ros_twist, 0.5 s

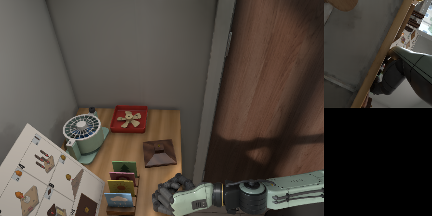R 750 2 760, 67 -70 -24, 72 69 0, 22, tips 22 27 128, 22 85 130, 8 52 89, -13 48 79. Base. Camera 735 410 1426, 3 -76 -65, -100 -4 0

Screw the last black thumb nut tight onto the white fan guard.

twist: {linear: {x: -0.003, y: 0.001, z: 0.018}, angular: {x: 0.16, y: 0.12, z: -0.02}}
gripper: {position: 0.037}
thumb: {thumb_x: -0.009, thumb_y: -0.018, thumb_z: 0.018}
index: {index_x: -0.006, index_y: 0.021, index_z: 0.019}
middle: {middle_x: 0.000, middle_y: 0.000, middle_z: 0.000}
ring: {ring_x: 0.000, ring_y: 0.000, ring_z: 0.000}
cmd_vel: {linear: {x: 0.000, y: 0.000}, angular: {z: 0.000}}
